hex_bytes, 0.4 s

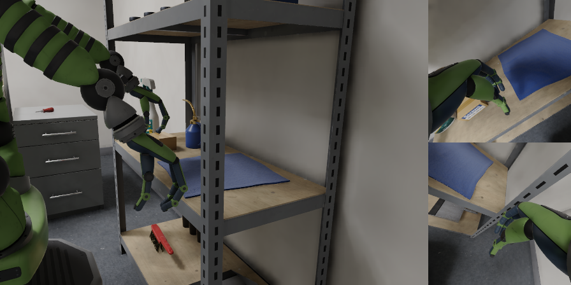R -125 288 628, -9 99 -9, 96 11 26, 37, tips 15 13 146, 23 65 144, 6 65 144. L -213 228 1090, 5 100 -5, -93 2 -37, 38, tips 15 -12 146, 23 -65 144, 6 -65 144. Camera 907, 0 24 97, 100 -1 0

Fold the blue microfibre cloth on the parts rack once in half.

BC4AA67BE83679073ACE780988480F7F379E7E07FF7D57EC94371B9BF7DC80D807CD08017548157F98697E57FF8357EC
